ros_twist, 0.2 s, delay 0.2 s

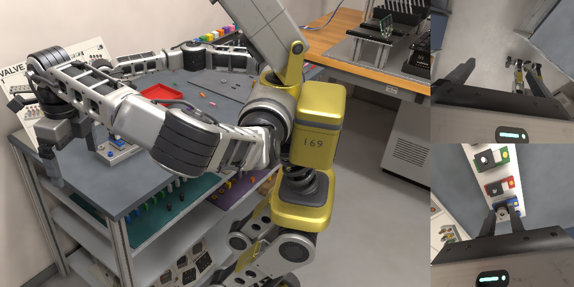R 576 -35 95, 0 0 -100, -88 48 0, 29. L 385 383 317, 0 0 -100, 0 -100 0, 110. Base. Camera -65 878 805, 24 -77 -59, -95 -30 1

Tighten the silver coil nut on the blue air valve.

right_twist: {linear: {x: 0.000, y: -0.001, z: 0.004}, angular: {x: 0.00, y: 0.00, z: 2.14}}
right_gripper: {position: 0.029}
left_twist: {linear: {x: 0.000, y: 0.000, z: 0.000}, angular: {x: 0.00, y: 0.00, z: 0.00}}
left_gripper: {position: 0.110}
cmd_vel: {linear: {x: 0.000, y: 0.000}, angular: {z: 0.00}}
